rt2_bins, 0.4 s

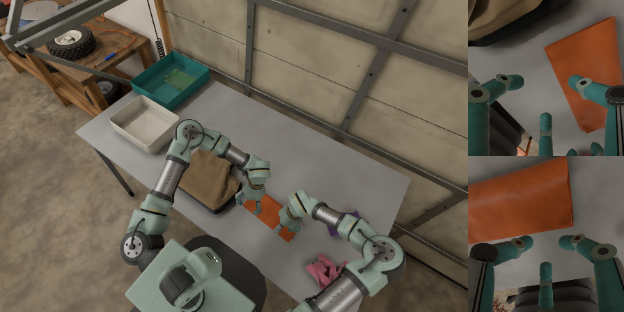R 440 -80 911, -5 8 -100, -75 -66 -2, 39, tips 0 -27 147, 24 14 147, -24 14 147. L 442 84 914, -14 1 -99, 99 0 -14, 65, tips 0 41 146, 35 -20 147, -35 -21 147. Base. Camera 30 -130 1959, 45 33 -83, 58 -81 0

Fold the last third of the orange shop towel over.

0 126 131 125 120 135 104 149 128 121 128 135 132 128 121 132 128 129 129 127 127 124 125 151 128 125 128 126 130 128 131 130 127 128 128 128
